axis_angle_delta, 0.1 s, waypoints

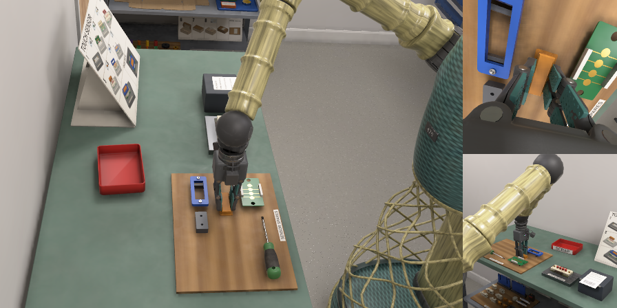R 753 41 32, 0 0 -100, -100 6 0, 24. Base. Camera 1035 1084 1066, -20 -75 -63, -98 18 10

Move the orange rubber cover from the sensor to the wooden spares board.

position: 0.0 0.0 0.0; rotation: -0.33 -0.13 -0.94 0.6; gripper: 3.8
base: 0.0 0.0 0.0
